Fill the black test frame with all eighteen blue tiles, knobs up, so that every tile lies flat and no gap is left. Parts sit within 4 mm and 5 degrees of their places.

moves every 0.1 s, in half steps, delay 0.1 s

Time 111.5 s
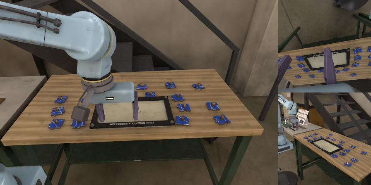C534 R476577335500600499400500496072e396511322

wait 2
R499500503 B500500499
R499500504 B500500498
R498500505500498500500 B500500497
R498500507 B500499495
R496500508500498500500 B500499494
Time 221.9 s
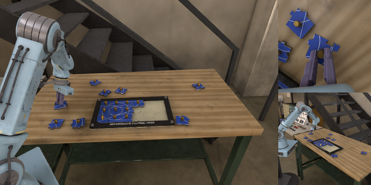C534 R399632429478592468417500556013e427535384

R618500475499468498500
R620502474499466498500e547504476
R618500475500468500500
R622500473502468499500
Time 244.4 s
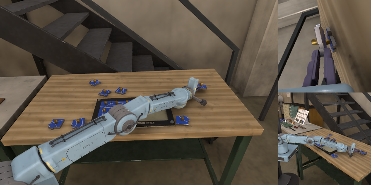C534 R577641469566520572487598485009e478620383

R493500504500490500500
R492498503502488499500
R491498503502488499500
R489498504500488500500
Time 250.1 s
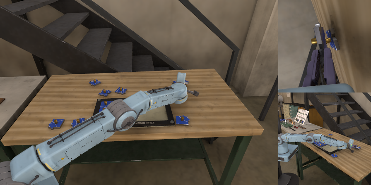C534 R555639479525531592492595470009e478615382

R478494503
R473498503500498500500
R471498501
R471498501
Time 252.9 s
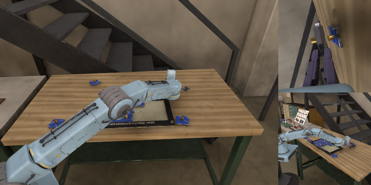C534 R540634478511534593496594466009e476595378

R514474455508498499500
R521484442510496499500
R524490428512494498500
R526492421514494497500
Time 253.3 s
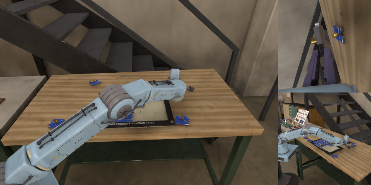C534 R543629468510530595497595470009e478589370

R529498412516494499500
R532502407518494498500
R534506400518494498500
R535510397516492499500
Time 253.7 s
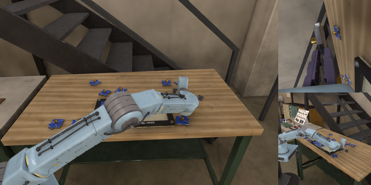C534 R549629450506519598499598481009e485588355

R535512397514492497500
R536514395514494497500e529534425
R535516393515496499500
R537516397513496500500
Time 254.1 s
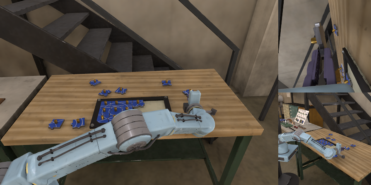C534 R557631427501508600501600492009e492594339

R534516402508496499500
R530518409506498498500
R519518420
R508520430
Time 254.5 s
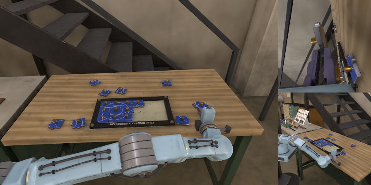C534 R564635406498502600502600498009e496601327

R500524445
R501532453
R502534463
R500530475
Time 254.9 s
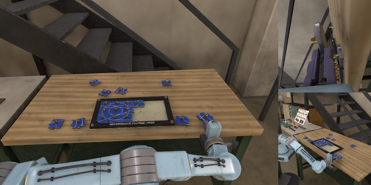C534 R566641392498502600502600499009e496604318

R501524485
R501518491
R499508496
hold
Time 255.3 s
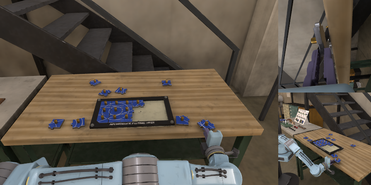C534 R566647388498502600502600498009e497608316

R500498500
hold
hold
R500502500
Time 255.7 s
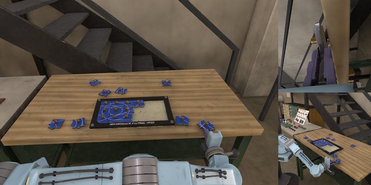C534 R566647388498502600502600498009e497608316

R500506500
R500508500
R500508500
R500508500
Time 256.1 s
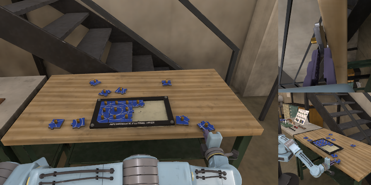C534 R566648388498502600502600498009e497609316

R500506500
R500504500
R500504500
hold
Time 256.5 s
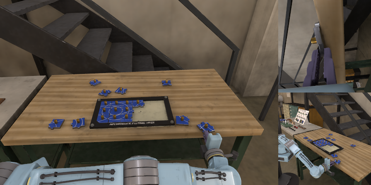C534 R566650388498501600502600499009e498610316

hold
R500502500498500501514
R500502500498500501510
hold
